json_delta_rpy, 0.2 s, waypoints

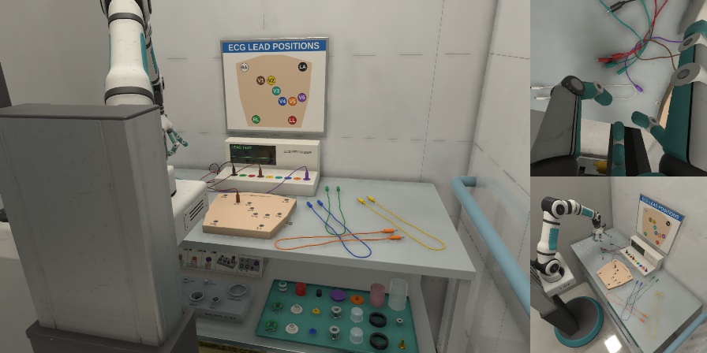R 556 229 188, 0 0 -100, -65 -76 0, 40, tips 0 -28 133, 113 -37 129, 16 22 132, -17 23 132, -110 -35 132. Base. Camera -583 -429 570, 91 22 -35, 23 -97 -3

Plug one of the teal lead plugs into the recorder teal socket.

{"arm": {"position": {"x": 0.5, "y": 0.8, "z": -0.8}, "rotation": {"roll": -0.2, "pitch": 0.0, "yaw": 0.0}, "grip": 0.26, "thumb": {"thumb_x": 0.0, "thumb_y": 0.1, "thumb_z": 0.0}, "index": {"index_x": 0.3, "index_y": -0.1, "index_z": -0.2}, "middle": {"middle_x": 0.1, "middle_y": 0.8, "middle_z": -0.3}, "ring": {"ring_x": -0.5, "ring_y": 0.5, "ring_z": -0.4}, "little": {"little_x": -3.4, "little_y": -1.1, "little_z": -3.5}}, "base": {"forward": 0.4, "left": 0.3, "turn_left": 0.0}}
